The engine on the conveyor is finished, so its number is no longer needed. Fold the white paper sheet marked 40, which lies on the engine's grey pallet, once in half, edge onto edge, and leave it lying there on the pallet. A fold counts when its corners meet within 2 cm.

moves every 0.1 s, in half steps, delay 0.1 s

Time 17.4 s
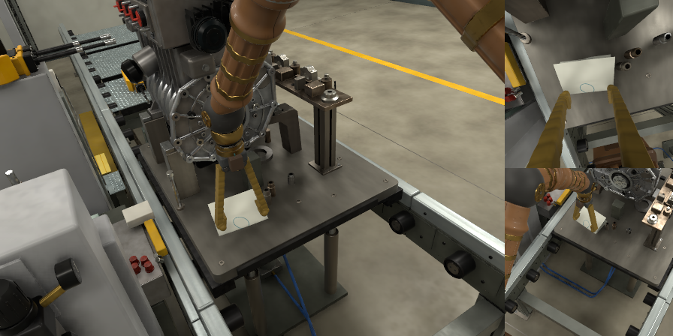C535 R474673434500600500593500536100

R498524508
R497520504
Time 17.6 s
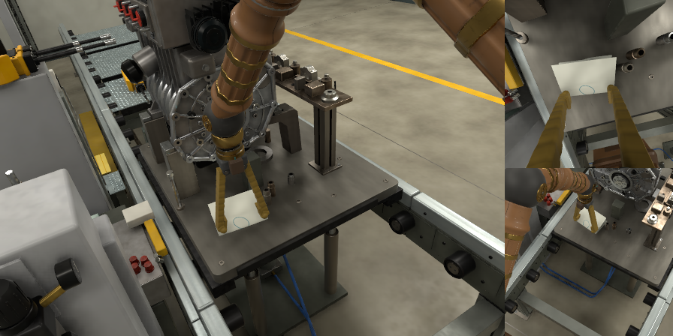C535 R473676435500600500593500536100

R498516501
R500512500500500500500
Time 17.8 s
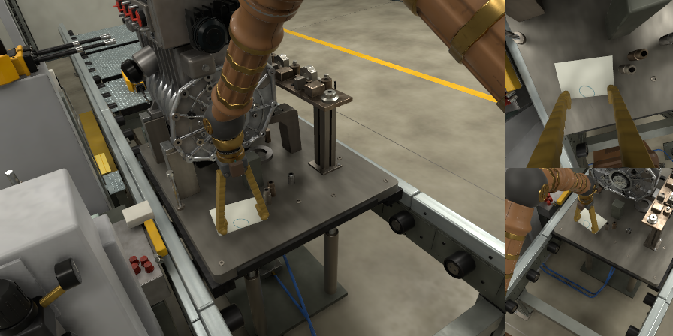C535 R473679436500600500593500536100

R500508500
hold
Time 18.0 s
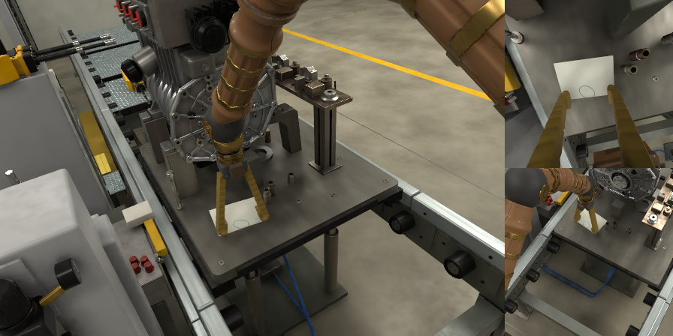C535 R473680436500600500593500536100

hold
R500496500
R502482499
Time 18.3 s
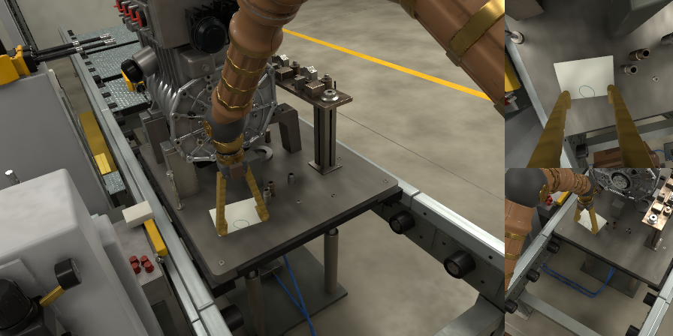C535 R473680436500600500593500536100

R503462496
R505444493500500500540
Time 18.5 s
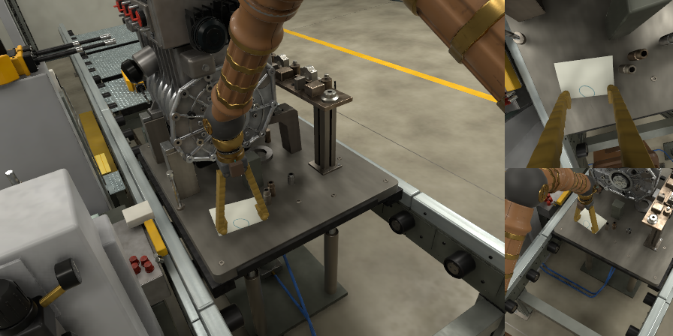C535 R473677436500600500593500536100

R509428483
R513416474
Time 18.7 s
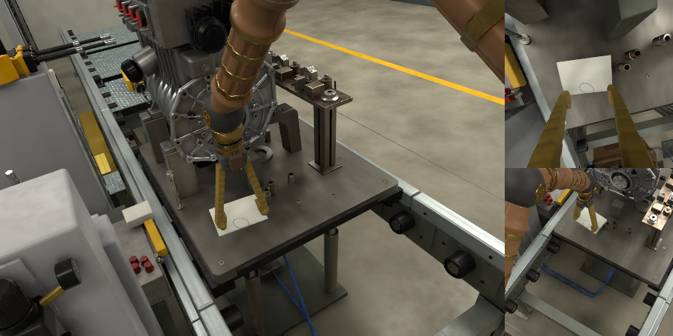C535 R474671434500600500593500536100

R519412464
R523416460
